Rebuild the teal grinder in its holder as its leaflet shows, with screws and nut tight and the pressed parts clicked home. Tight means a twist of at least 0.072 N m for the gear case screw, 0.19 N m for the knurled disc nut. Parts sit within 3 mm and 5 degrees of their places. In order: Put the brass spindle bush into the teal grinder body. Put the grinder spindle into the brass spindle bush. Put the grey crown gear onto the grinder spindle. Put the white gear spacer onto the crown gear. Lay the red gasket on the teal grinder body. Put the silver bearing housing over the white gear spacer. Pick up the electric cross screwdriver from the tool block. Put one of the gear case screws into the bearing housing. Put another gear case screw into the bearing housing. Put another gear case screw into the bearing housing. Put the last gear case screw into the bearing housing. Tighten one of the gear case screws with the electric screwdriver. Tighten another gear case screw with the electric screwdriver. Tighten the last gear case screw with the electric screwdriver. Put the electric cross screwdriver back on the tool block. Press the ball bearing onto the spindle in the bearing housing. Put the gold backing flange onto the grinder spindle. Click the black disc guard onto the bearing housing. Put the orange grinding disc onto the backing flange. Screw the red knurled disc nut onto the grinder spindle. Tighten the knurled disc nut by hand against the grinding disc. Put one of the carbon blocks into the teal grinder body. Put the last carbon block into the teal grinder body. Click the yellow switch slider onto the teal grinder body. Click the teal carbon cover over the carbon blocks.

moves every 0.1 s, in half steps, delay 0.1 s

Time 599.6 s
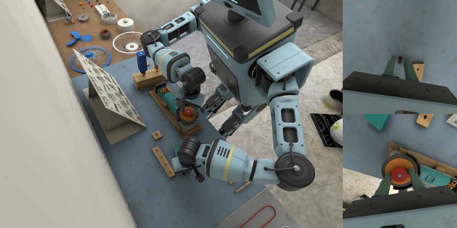C554 R523688391501600499409501541048e479641455 L519712328500600499404499471025e589640303

R500500500499394502500e496482500
R500500500500396500500
R500500500500396500500
R500500500500396500500
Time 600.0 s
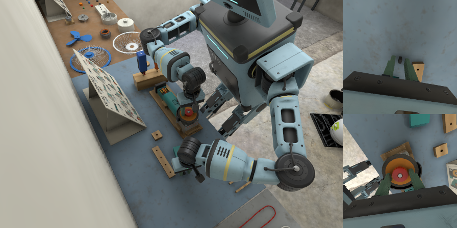C554 R523688391501600499410500456048e479638454 L519712328500600499404499471025e589640303

R500500500499394502500
R500500500499396502500e498486499
R501500498500396500500
R501500498500396500500
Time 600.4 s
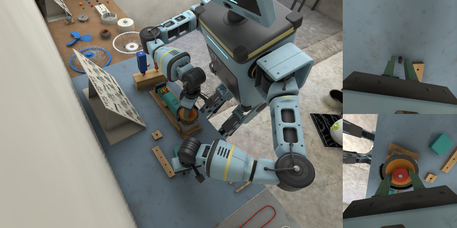C554 R523689391500600499467500406048e479636454 L519712328500600499404499471025e589640303

R500500500500396500500
R499500502498394499500e498488503
R499500502497394501500
R500500500499396502500
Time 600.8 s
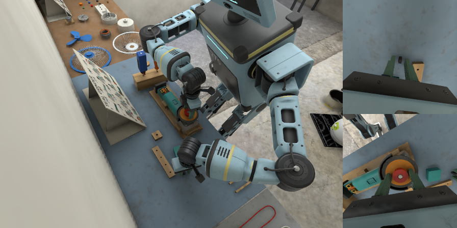C554 R523689391501600500543499410048e478634454 L519712328500600499404499471025e589640303

R500500500500396500500
R501500498500398500500
R500500500499410502500
R500500500499424502500
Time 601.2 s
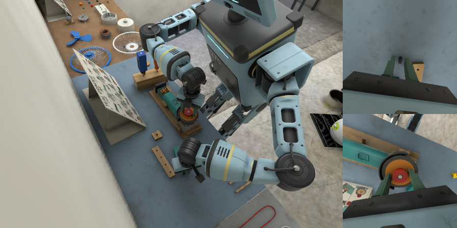C554 R523688391501600500594499465048e478632454 L519712328500600499404499471025e589640303

R499500502500444500500e497492501
R499502502500462500500
R500500500500480500500
hold
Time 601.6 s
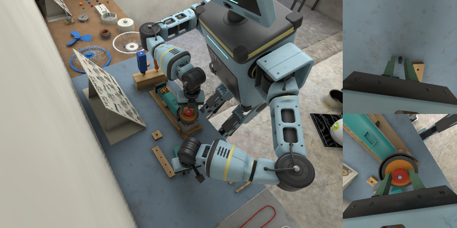C554 R523689391500600500600500509048e478631454 L519712328500600499404500471025e589641303

hold
hold
R500502500500500500496
hold
R500500500500500500496
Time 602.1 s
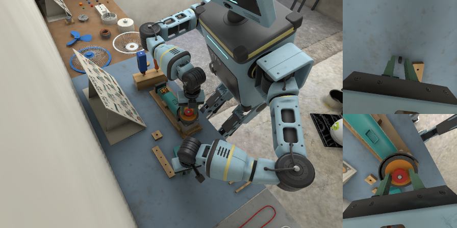C554 R523689391500600500599500512048e478631454 L519712328500600499404499471025e589640303

hold
R500500500500500500496
hold
R500500500500500500496
R500500500500500500505
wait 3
R500504500
R500506500500506500500
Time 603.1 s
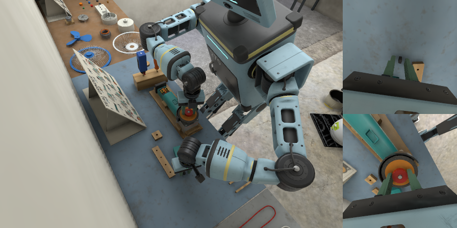C554 R523689391500600500599500512039e478631454 L519712328500600499404499471025e589640303

R500508500500518500500
R500510500500536500500
R500508500501554498500
R500506500501568498500
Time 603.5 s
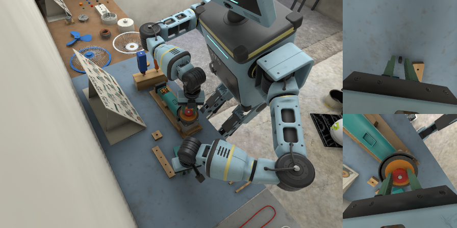C554 R523689391500600499600500498039e478632454 L519712328500600499404499471025e589640303

R499506502501576498500
R499506502500580500500
R499508502502582501500
R499508502503584499500
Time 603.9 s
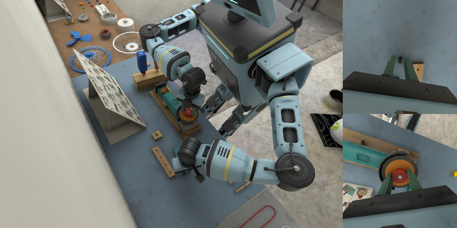C554 R523689391501600499585499448039e478634455 L519712328500600499404499471025e589640303

R499506502501582498500
R499506502501582498500
R499506502503582499500
R499508502503582499500
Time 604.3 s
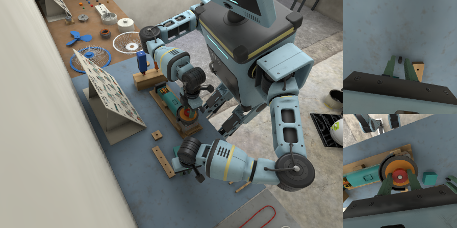C554 R523689391501600498540498408039e478636455 L519712328500600499404499471025e589640303

R498508503503584499500
R498506503503582499500
R498506503503582499500
R498508503503582499500
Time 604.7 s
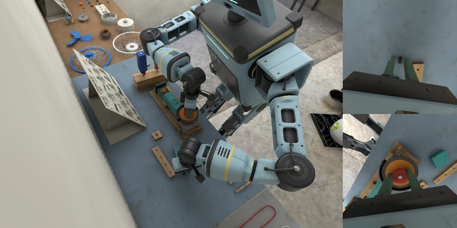C554 R523689391501600498481499402039e479638455 L519712328500600499404499471025e589640303

R497508505503582499500
R497508505503582499500
R499506506503582499500
R499506506503582499500
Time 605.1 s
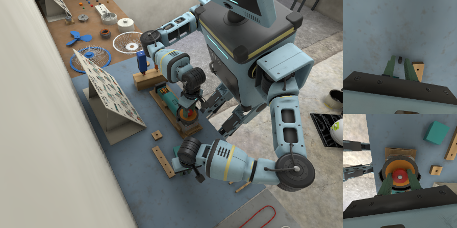C554 R523689390501600498429499430039e479641455 L519712328500600499404499471025e589640303

R499508506503582499500
R499508506503582499500
R500508504503582499500
R500506504503582499500
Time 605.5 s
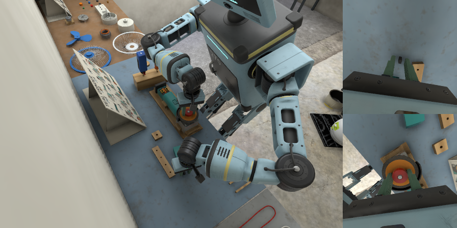C554 R523689391500600498402500483039e480644455 L519712328500600499404499471025e589640303

R502506505504584497500
R502508505504582497500
R502508505503582499500
R500506504503582499500
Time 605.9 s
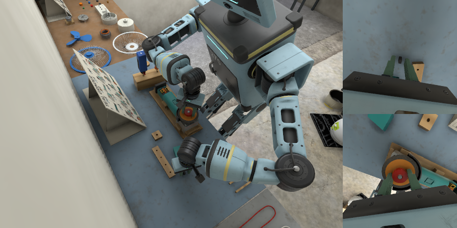C554 R523689391501600499409501542038e481648455 L518712328500600499404499471025e589640303

R500506504503582499500
R501506503503582499500
R503508504503576499500
R501508503501568498500
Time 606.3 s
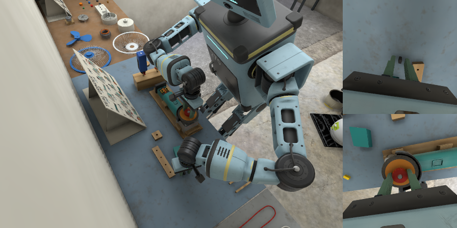C554 R523689391500600499449501586038e483652455 L519712328500600499404499471025e589640303

R501506503501552498500
R501506503503534499500
R501506503503518499500
hold
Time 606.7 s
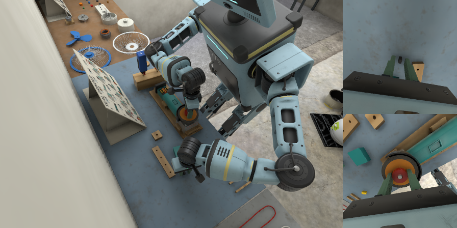C554 R523689391500600499485501599038e484656455 L519712328500600499404499471025e589640303

hold
R501504503e496492503
R501502503500500500514
R501502503500500500509
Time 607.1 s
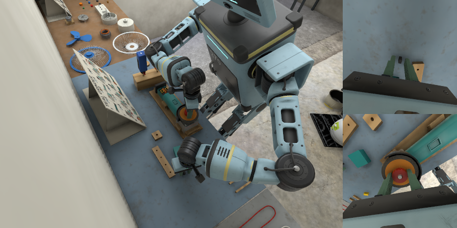C554 R523689391501600499488501599038e484655455 L519712328500600499404499471025e589640303

Re496494500
hold
R500500500500498500500
R499500502500486500500e493482501
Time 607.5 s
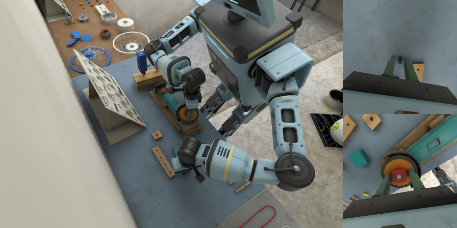C554 R523689391500600499488501599047e483654455 L519712328500600499404499471025e589640303

R499500502500472500500e486462501
R500500500500452500500e482444499
R500500500500434500500
R500500500500416500500e492472498
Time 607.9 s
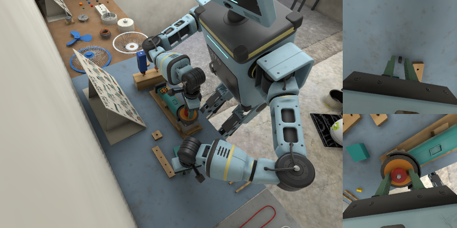C554 R523689391500600499468501595047e481647455 L518712328500600499404499471025e589640303

R502500501500402500500
R500500500500396500500
R500500500500394500500
R500500500499396502500
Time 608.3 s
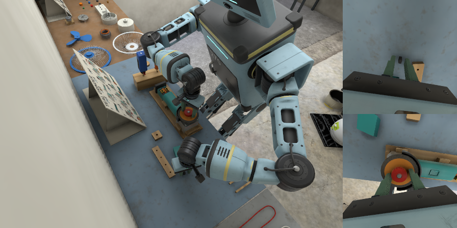C554 R523689391501600499414501552047e479642455 L519712328500600499404499471025e589640303

R500500500499396502500e498480499
R500500500500396500500
R500500500500396500500
R500502500500396500500
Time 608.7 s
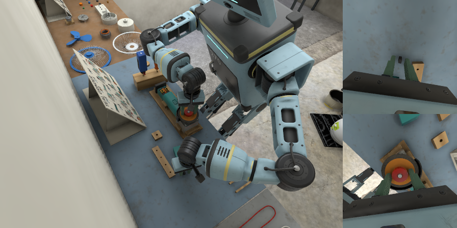C554 R523689391500600499403500476047e479639455 L518712328500600499404499471025e589640303

R498500499499394502500
R500500500497394501500
R500500500500396500500e497484501
R500500500500396500500
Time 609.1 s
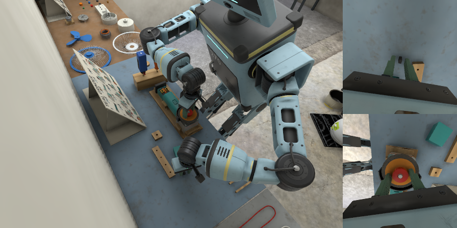C554 R523689391501600499448499415047e479637455 L519712328500600499404499471025e589640303

R500500500499396502500
R500500500499396502500
R500500500500394500500
R501500498500394500500
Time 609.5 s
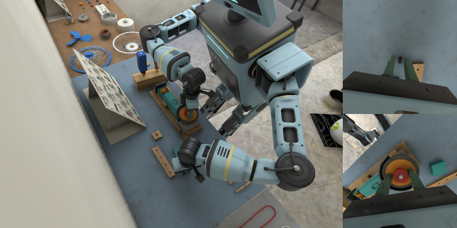C554 R523689391500600499523499403047e479634455 L519712328500600499404499471025e589640303

R501500498498396499500e498486499
R500500500498396499500
R499498502499398502500
R500498500499408502500
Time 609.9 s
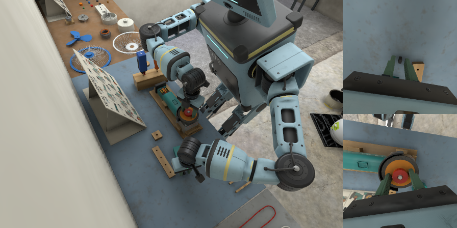C554 R523689391501600499585499447047e478632454 L519712328500600499404499471025e589640303

R500500500500422500500
R500502500500442500500
R500500500500462500500
R500500500500480500500
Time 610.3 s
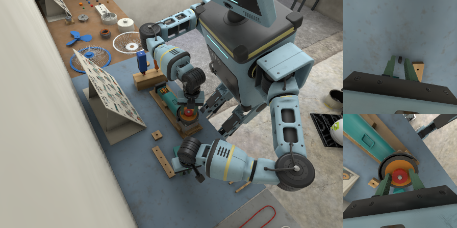C554 R523689391501600500600499503047e478632454 L519712328500600499404499471025e589640303

hold
hold
R502500501500502500496
R501500503
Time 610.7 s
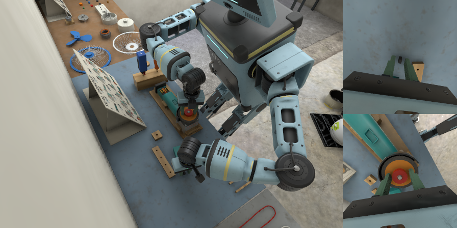C554 R523689391501600500599499512047e478632454 L519712328500600499404499471025e589640303

R501500503500500500496
hold
R500500500500500500496
hold
R500500500500500500496
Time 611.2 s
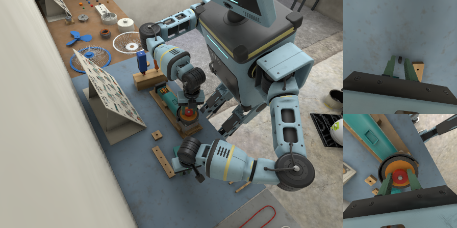C554 R523689391501600500599500511039e478632454 L519712328500600499404499471025e589640303

R500500500500500500505
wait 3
R500504500
R500506500500506500500
R500508500500518500500
R500508500500536500500
R500508500500554500500
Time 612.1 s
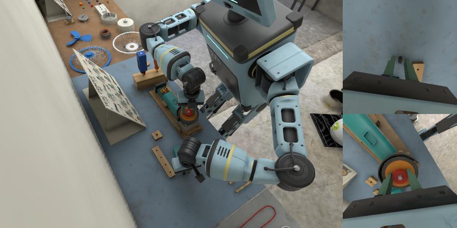C554 R523689391501600500600500508038e478632454 L519712328500600499404499471025e589640303

R500508500500568500500
R500506500501576498500
R500506500501580498500
R499508502502582501500
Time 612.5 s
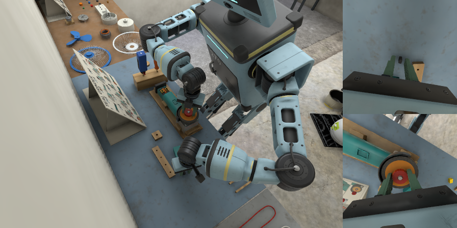C554 R524689391501600499592499460038e478634455 L519712328500600499404499471025e589640303

R499508502502582501500
R499506502503582499500
R498506503503582499500
R498508503503582499500
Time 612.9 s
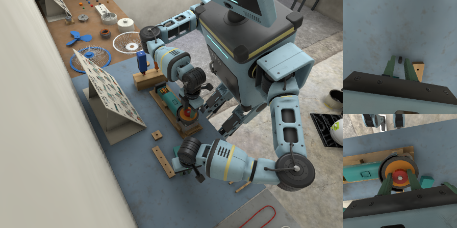C554 R524689391501600499553498416038e479636455 L519712328500600499404499471025e589640303

R498508503503582499500
R497508505503582499500
R497508505503564499500
R496506507503542499500
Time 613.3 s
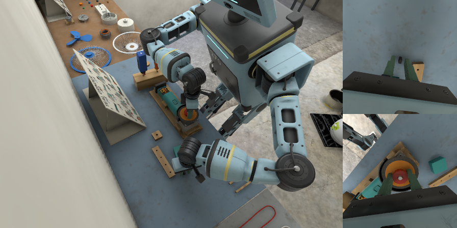C554 R524689391501600498497498400038e479639455 L519712328500600499404499471025e589640303

R497508505503530499500
R499508506504528500500
R499508506504528500500
R499508506503528499500
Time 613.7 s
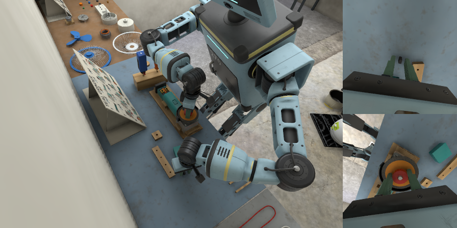C554 R523689391501600498473498404038e479640455 L519712328500600499404499471025e589640303

R499508506503528499500
R499508506503528499500
R499508506504526500500
R498508508504528500500
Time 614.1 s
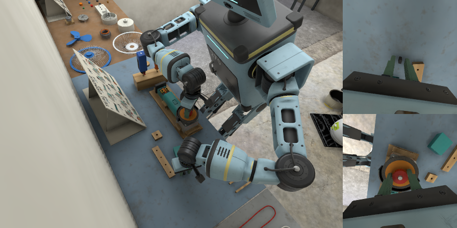C554 R523689391501600498452498412038e479641455 L519712328500600499404499471025e589640303

R499506506503528499500
R499508506503528499500
R499508506503528499500
R499508506503528499500
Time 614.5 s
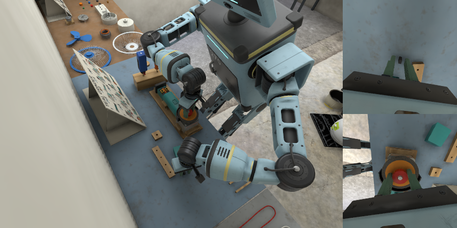C554 R523689391500600498438499421038e479642455 L519712328500600499404499471025e589640303

R499508506503528499500
R501508507503526499500
R501508507503526499500
R501508507503528499500
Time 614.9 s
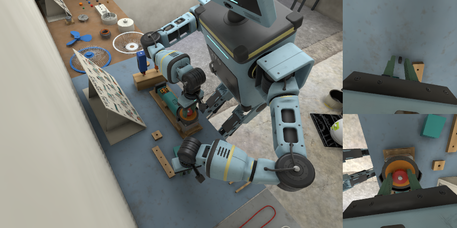C554 R523689391500600498422499437038e480643455 L519712328500600499404499471025e589640303

R501508507503528499500
R501508507504528497500
R501508507505528498500
R501506507504528500500
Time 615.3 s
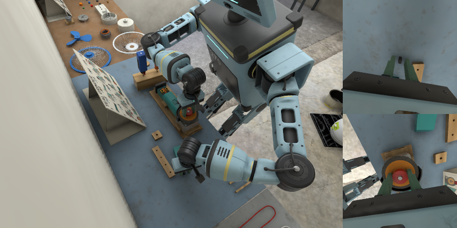C554 R523689391500600498411499454038e480644455 L519712328500600499404499471025e589640303

R501508507503526499500
R501508507501528498500
R501508507503528499500
R502508505503526499500
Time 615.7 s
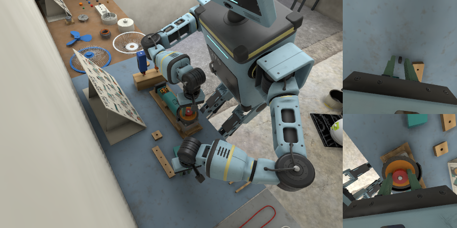C554 R523689391500600498404500472038e480645455 L519712328500600499404499471025e589640303

R502508505503526499500
R502508505504528497500
R503508506504530497500
R503506506503544499500
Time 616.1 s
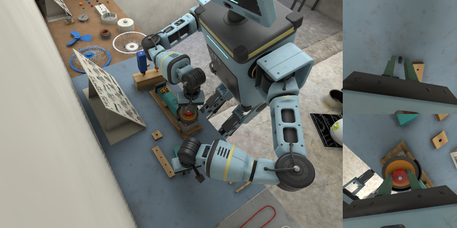C554 R523689391500600498400500492038e481646455 L519712328500600499404499471025e589640303

R503508506501564498500
R503508506502578497500
R503508506502582497500
R503506506504582497500
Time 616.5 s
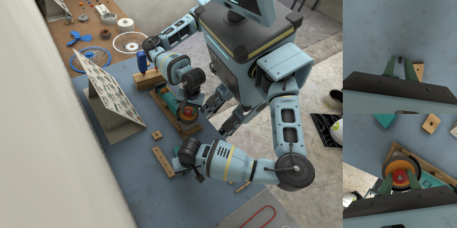C554 R523689391500600498406501534038e481649455 L518712328500600499404499471025e589640303

R504506505504582497500
R504508505502582497500
R504508505501578498500
R504506505501574498500
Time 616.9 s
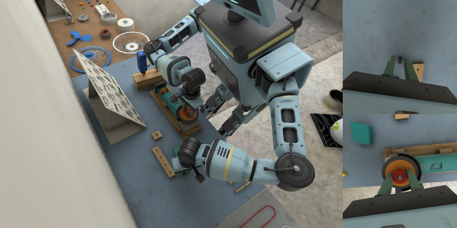C554 R523689391500600499442501581038e483653455 L518712328500600499404499471025e589640303

R505506503502562497500
R505508503502546497500
R505508503501528498500
hold
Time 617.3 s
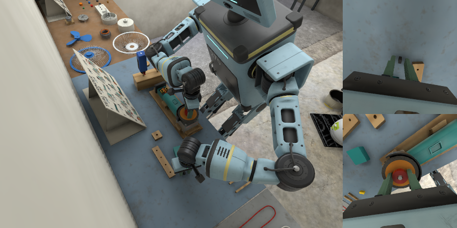C554 R523690391500600499483501599038e485657455 L518712328500600499404499471025e589640303

hold
R503504502501500498490e496494503
R503500502501500498515
R502500501501500498512
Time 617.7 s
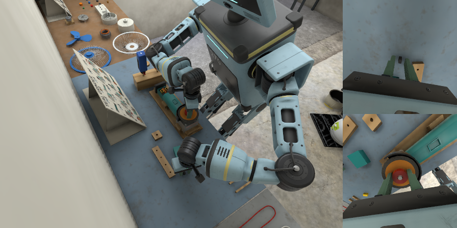C554 R523689391500600499488501599038e485657455 L518712328500600499404499471025e589640303

R502500501e496494500
hold
hold
R500494500
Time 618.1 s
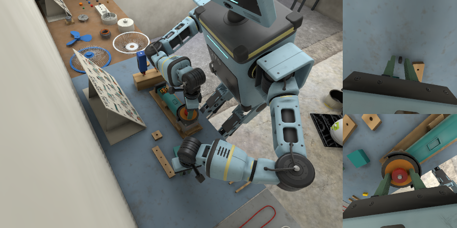C554 R523689391500600500488501599050e484655455 L519712328500600499404499471025e589640303

R499488502503500499500e495480497
R499482502e490468497
R499478502
R500480500e490474497
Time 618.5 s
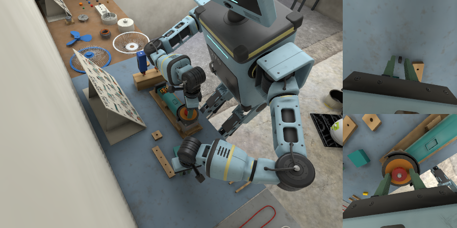C554 R523687392501600501488499599050e483652454 L518712328500600499404499471025e589640303

R503482499e490470497
R500488500e491474500
R500494500
Re497490501
